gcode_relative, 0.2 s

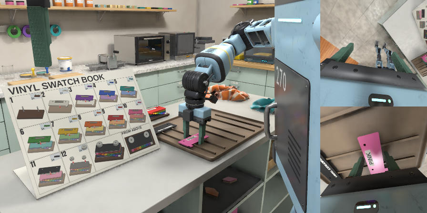R 286 -356 21, 0 0 -100, -82 57 0, 58. L 451 301 385, 0 0 -100, 0 -100 0, 110. Base. Camera 230 571 434, 18 -94 -30, -98 -19 0

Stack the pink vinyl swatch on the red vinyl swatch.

T1 G91 G1 X0.0 Y0.0 Z0.0 A0.0 B0.0 C0.0 S17.7
